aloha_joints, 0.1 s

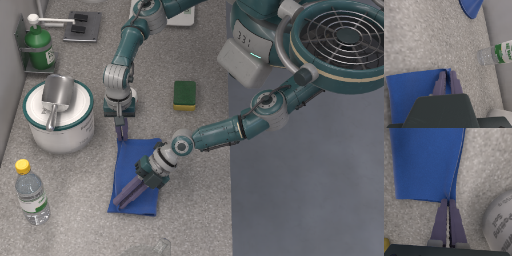R joints 76 21 -82 55 -102 84 -14, 444 -161 24, 0 1 -100, 73 -68 0, 4. L joints 73 -1 -100 36 -128 28 -69, 588 6 30, 72 -24 -66, 44 -58 69, 8. Torso joints 620. Camera 1048 695 1278, -46 -45 -76, -72 69 3
[1.269, -0.009, -1.742, 0.637, -2.229, 0.486, -1.204, 0.10, 1.328, 0.373, -1.436, 0.963, -1.777, 1.472, -0.238, 0.05, 0.620]

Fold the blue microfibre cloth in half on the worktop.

[1.274, -0.011, -1.740, 0.636, -2.226, 0.490, -1.206, 0.31, 1.329, 0.374, -1.437, 0.963, -1.778, 1.472, -0.239, 0.30, 0.620]
